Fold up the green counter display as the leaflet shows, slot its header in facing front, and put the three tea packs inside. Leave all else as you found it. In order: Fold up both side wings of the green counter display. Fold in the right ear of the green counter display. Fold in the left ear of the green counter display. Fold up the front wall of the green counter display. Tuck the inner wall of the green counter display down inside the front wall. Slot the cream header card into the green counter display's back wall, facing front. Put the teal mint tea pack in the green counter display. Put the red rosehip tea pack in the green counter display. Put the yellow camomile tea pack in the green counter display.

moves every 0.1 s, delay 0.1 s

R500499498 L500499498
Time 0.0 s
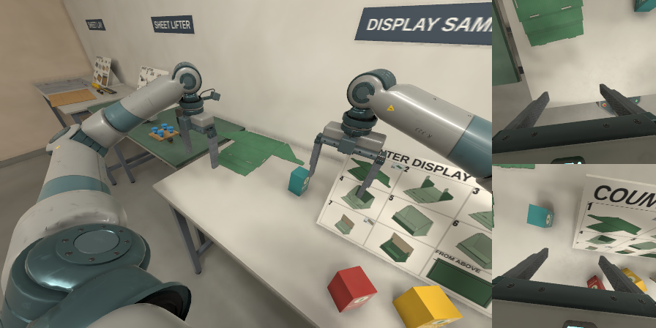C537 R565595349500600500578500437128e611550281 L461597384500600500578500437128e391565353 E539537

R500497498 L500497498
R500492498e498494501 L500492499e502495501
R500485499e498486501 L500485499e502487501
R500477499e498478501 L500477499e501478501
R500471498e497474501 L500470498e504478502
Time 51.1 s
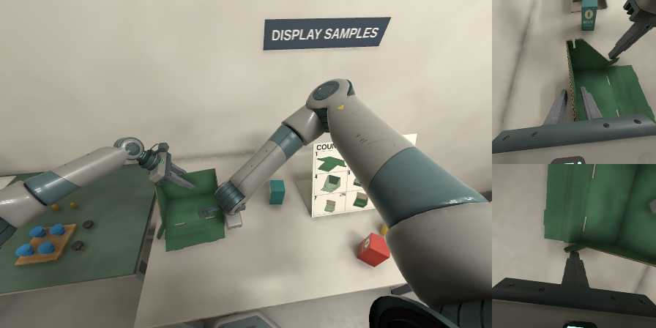C545 R486665343493594533478466592000e553554352 L446650371556582514524500403034e365587288 E489545

R501499499
hold
L501499499
hold
R501499497
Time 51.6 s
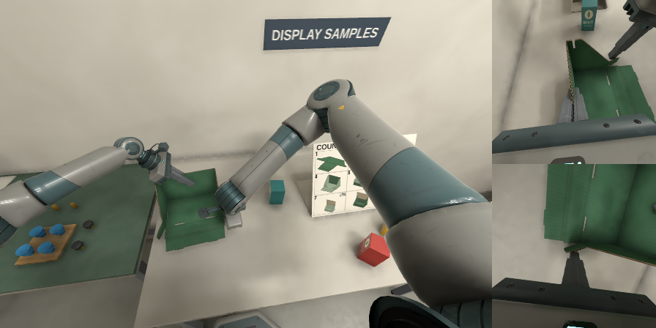C545 R486665343492594533478466592000e554554352 L446650371556582514524500403003e365587289 E489545

R500499494
R498499490
R496499486
R491499483
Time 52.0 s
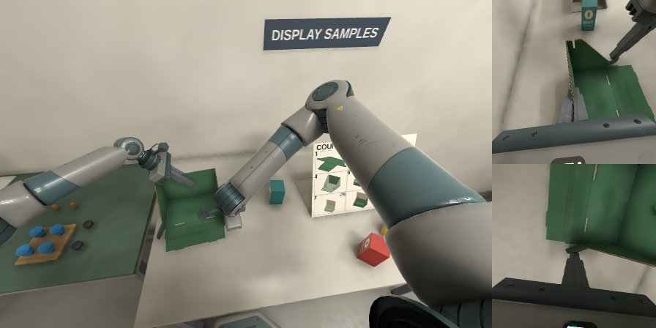C545 R485665341492594533478466592000e553554352 L446650371556582514524500403003e365587289 E489545

R486500483
R480500487
R475499492
R473499501
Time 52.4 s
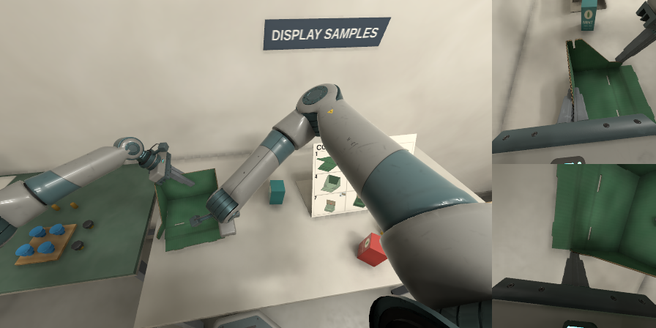C545 R480665336493594533478466592000e548556351 L446650371556582513523500403003e365587289 E489545

R474499509501500500500
R478499516504500501500
R484499520507500502500e488500498
R489500520510499503500
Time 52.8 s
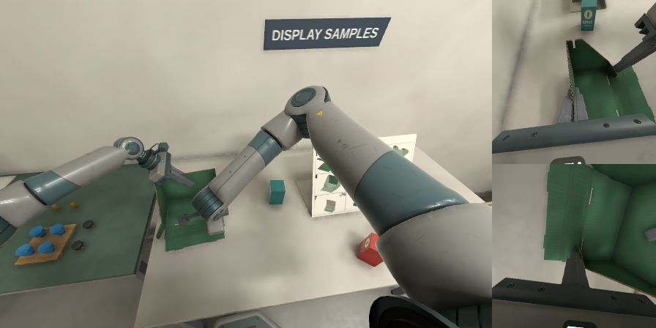C545 R472665340493593535478464591000e541557350 L446650371556582513523500403003e365587289 E489545

R494500520511499503500
R499500519511500503500
R502500520510500503500
R506500519509500503500
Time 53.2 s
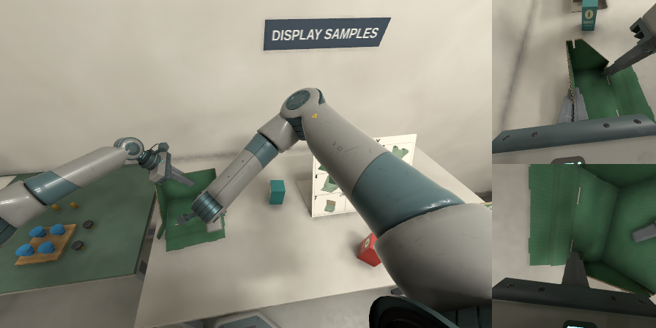C545 R470666346490588546479453586000e538558350 L446650371556582514524500403003e365587289 E489545

R508500516508500503500
R509499512506500502500
R508499508504500501500
hold
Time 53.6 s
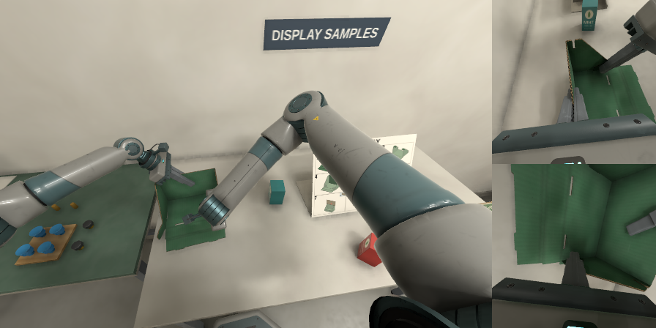C545 R472666352487584553480446582000e540560350 L446650371556582514524500403003e365587289 E489545

R502500500
R490499492501500500500
R477499483500500500500e473505494
R467497471494500499500e465500492
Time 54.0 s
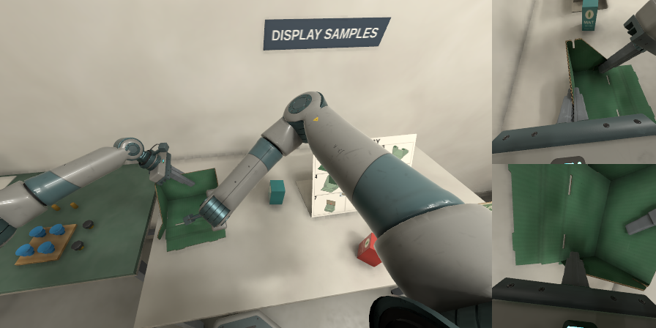C545 R470666351487583554480445581000e540561350 L446650371556582514524500403003e364587288 E489545

R462493464488500497500
R457487463486500496500
R452481467488500497500
R448477470491500498500
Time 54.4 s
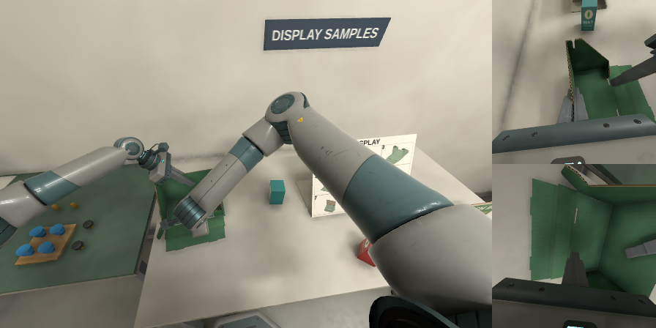C545 R457664341490589544479455587000e528559348 L446650371556582514524500403003e365587289 E489545

R446475472492500499500
R445477474493500499500e458494482
R447481477494500499500e460496481
R462488484e470498485
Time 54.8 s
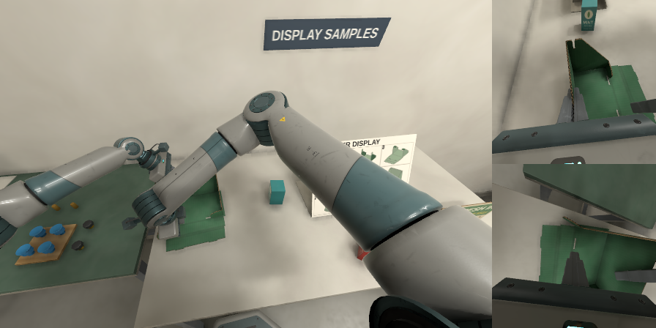C545 R439656332492593536478464591000e515557343 L446650371556582514524500403003e365588289 E489545

R480494491498500500500
hold
hold
hold
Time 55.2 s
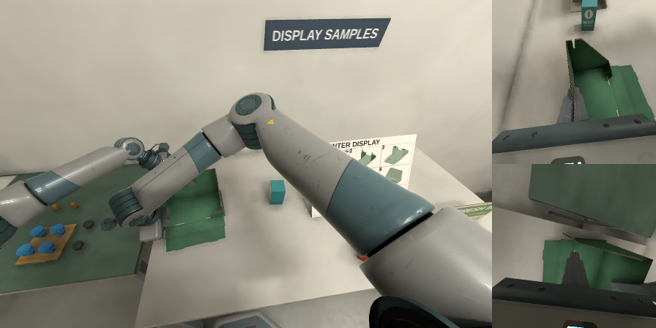C545 R432654329493594533478466591000e507556339 L446650371556582514524500403003e365587289 E489545

hold
R480500496
R462504492
R457518490e469534478
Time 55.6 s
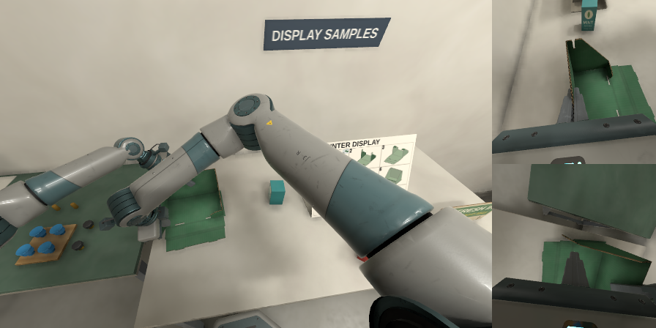C545 R428654329492594533478466591000e506556338 L446650371556582514524500403003e365588289 E489545

R467532491e479552480
R484533493e491549487
R497523494e500538493
R506516491
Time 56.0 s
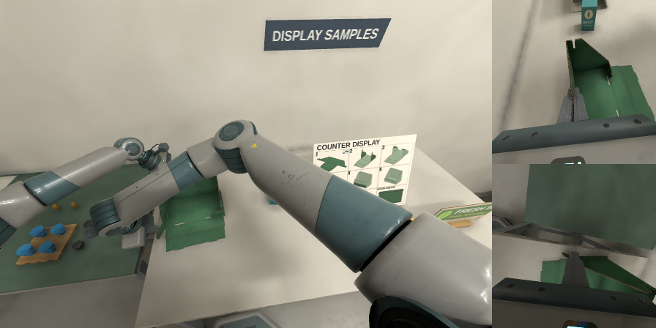C545 R418661327493594534478465591000e498569332 L446650371556582515524501403003e365588289 E489545

R511515487
R517515486
R522501494
R527498498
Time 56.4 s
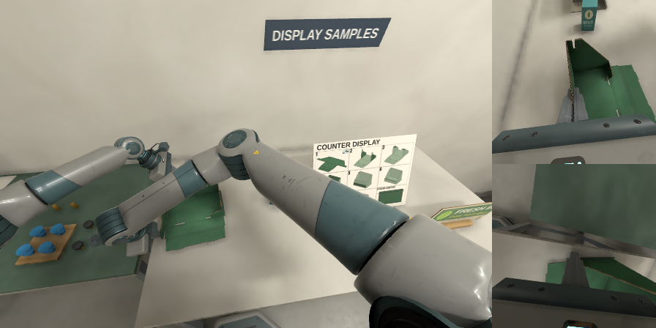C545 R421666323493594533478466591000e500574331 L446650371556582513524499403003e366587289 E489545

R528497504
R525498514
R520499521500500500500
R513500525503500501500
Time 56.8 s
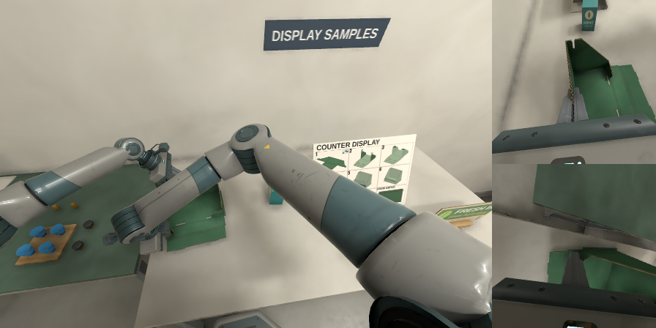C545 R429665326492594533478466591000e506574336 L446650371556582514524500403003e365588289 E489545

R507500526507500501500e508496505
R502500523510500502500e500495501
R498500520511500502500
R494499518511500503500
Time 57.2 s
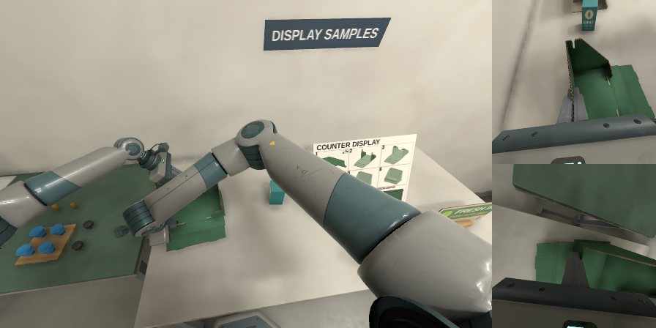C545 R431666334490591540478459589000e510572338 L446650371556582514524500403003e365588289 E489545

R491499517510500503500
R488499514509500502500
R487500511508500502500
R488499507506500502500
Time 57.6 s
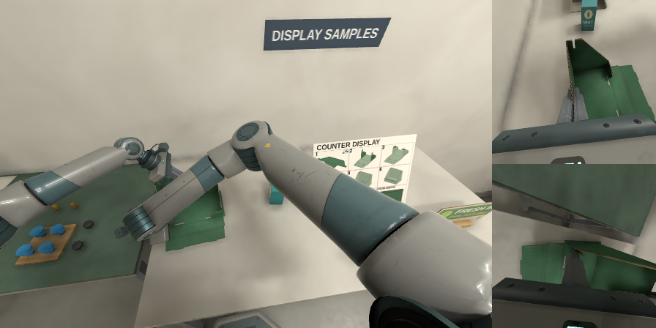C545 R428666340488586550480449583000e507572337 L446650371556582514523500403003e365587289 E489545

R491499504505500501500e494510494
Re497510496
R501499500
R514499498500500501500e514510506
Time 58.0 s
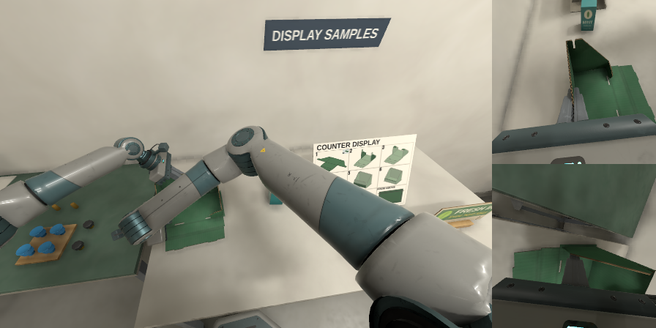C545 R425666341488583554480444581000e505575335 L446650371556582513523500403003e365588289 E489545

R530499495499500501500
R545497490493500499500
R552495486489500498500
R556495490493500498500
